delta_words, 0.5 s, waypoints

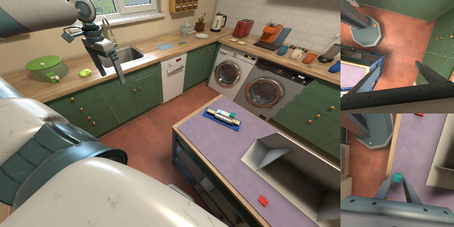R 557 613 -191, 0 100 0, 75 0 66, 44. L -289 326 500, 0 100 0, -86 0 51, 128. Base. Camera 1530, 0 77 63, 100 0 0

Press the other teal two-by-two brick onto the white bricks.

R left 1 down 28 away 1 L right 0 B500500500
